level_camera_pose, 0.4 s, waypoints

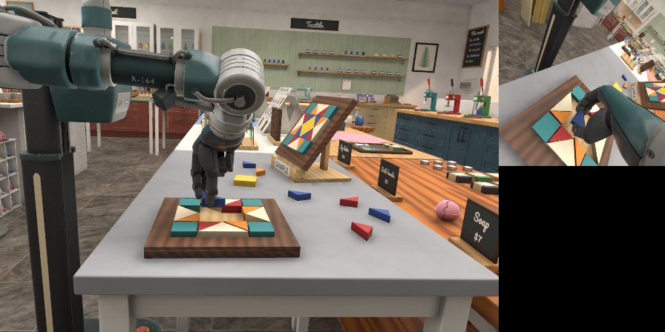R -67 189 600, 0 100 0, -37 0 93, 25, tips 15 25 124, 24 64 126, 6 66 126, -10 42 56, -22 42 51. Base. Camera 261, 1 22 98, 100 -5 0
R483547400500600500463500593025t500500500i500500500m500500500r500500500l500500500 B500500500

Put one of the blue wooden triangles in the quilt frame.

R483554400499600500465500594010t501509498i499497499m500495498r500500501
